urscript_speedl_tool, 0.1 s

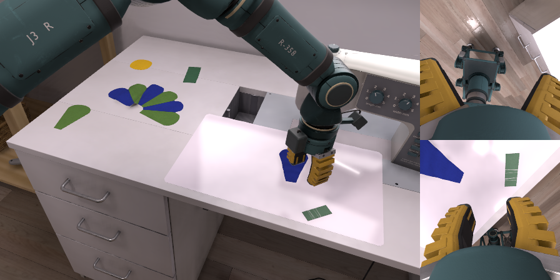R 201 480 481, 0 100 0, 43 0 -90, 41. L -695 275 614, 0 100 0, 91 0 41, 87. Camera 587, 1 65 76, 100 -1 0

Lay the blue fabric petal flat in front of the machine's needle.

speedl(in_tool([-0.017, -0.003, -0.022, 0.00, 0.00, 0.00]), a=5) # right
rq_move(139) # right
speedl(in_tool([0.000, 0.000, 0.000, 0.00, 0.00, 0.00]), a=5) # left
rq_move(1) # left
